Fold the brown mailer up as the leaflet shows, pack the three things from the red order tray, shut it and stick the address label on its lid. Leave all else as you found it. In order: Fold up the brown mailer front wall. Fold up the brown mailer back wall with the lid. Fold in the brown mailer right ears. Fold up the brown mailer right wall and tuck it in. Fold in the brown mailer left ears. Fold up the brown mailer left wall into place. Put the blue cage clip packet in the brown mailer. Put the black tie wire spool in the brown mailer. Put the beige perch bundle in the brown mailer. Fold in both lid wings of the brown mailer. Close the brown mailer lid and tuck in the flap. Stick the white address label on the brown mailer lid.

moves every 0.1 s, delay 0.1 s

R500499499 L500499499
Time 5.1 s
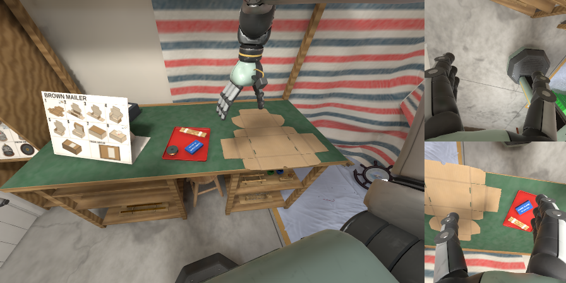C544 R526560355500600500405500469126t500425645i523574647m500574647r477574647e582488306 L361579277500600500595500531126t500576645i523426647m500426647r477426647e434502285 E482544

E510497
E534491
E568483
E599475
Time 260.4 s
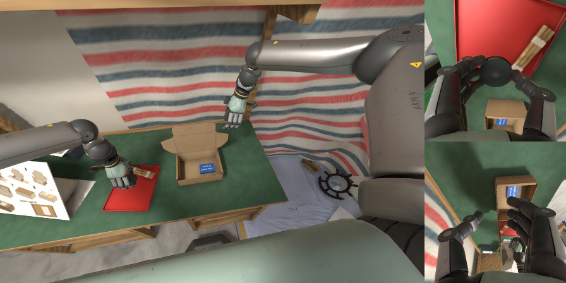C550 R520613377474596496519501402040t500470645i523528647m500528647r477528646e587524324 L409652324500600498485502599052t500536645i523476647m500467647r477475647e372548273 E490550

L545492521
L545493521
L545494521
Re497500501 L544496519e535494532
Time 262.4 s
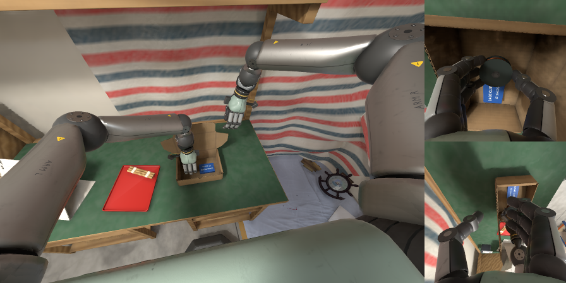C550 R520613377474596496519501402040t500470645i523528647m500528647r477528646e587523323 L472670347500600498484502599052t500536644i523476647m500467647r477475647e424562307 E490550

L500513499
L499509499
L499506499
hold
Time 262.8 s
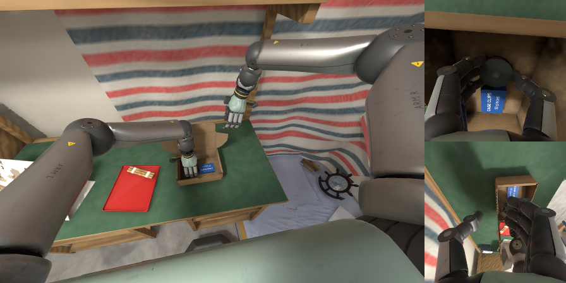C550 R520613377474596496519501402040t500470645i523528647m500528647r477528646e587523323 L472676347500600498484502599052t500536644i523476647m500467647r477475647e425565307 E490550

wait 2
L499499499
hold
L498499499
hold
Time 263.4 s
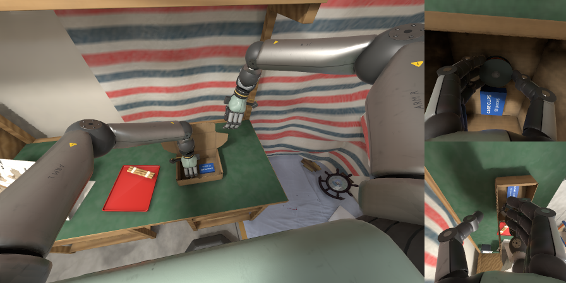C550 R520613377474596496519501402040t500470645i523528647m500528647r477528646e587523323 L472677347500600498484502599052t500536644i523476647m500467647r477475647e425565307 E490550

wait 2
Lt500490498i500506498m500506499r500505499
Lt500501500i500501500m500501500r500501500
Li500499500m500499500r500499500
hold
Lt500499500i500498500m500499500r500499500
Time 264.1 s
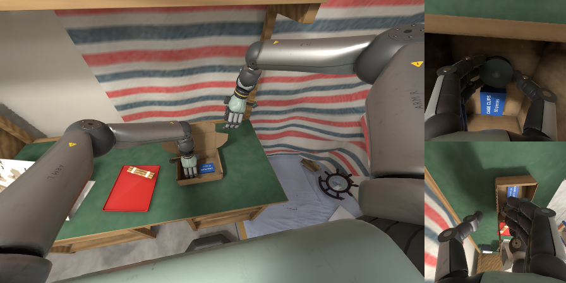C550 R520613377474596496519501402040t500470645i523528647m500528647r477528646e587523323 L472677347500600498484502599056t500539645i523475647m500465647r477474647e424565307 E490550

Lt500501500m500498500r500499500
Lt500504500i500494500m500495500r500494500
Lt500509500i500486499m500492500r500486499
Lt500508500i500486500m500494500r500486500
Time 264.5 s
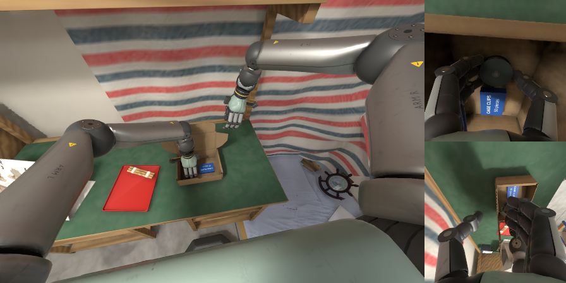C550 R520613377474596496519501402040t500470645i523528647m500528647r477528646e587523323 L472677347500600498484502599063t500542645i523468647m500461647r477468647e424565307 E490550

Lt500504500m500497500r500491500
Lt500499500i500496500m500501500
Lm500501500
Lt500497500
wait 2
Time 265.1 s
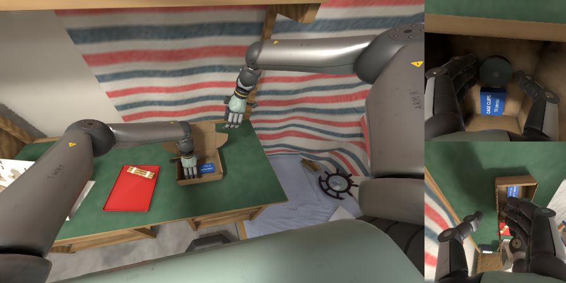C550 R520613377474596496519501402040t500470645i523528647m500528647r477528646e587523323 L472677347500600498484502599067t500544645i523459647m500459647r477459647e424565307 E490550

L499494498
L499486498
L500476499
L500468500500499500500
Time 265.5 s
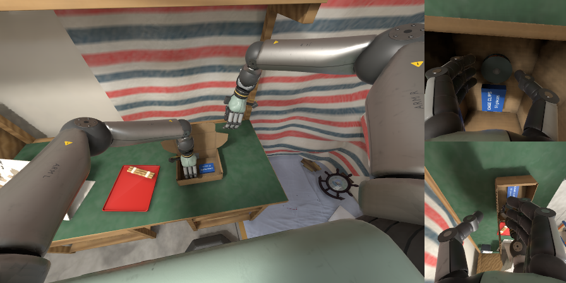C550 R520613377474596496519501402040t500470645i523528647m500528647r477528646e587523323 L472671347500600498484502599067t500543645i523459647m500459647r477459647e423562307 E490550

L500461499
L498458497
L491462496
L480470494e481478495
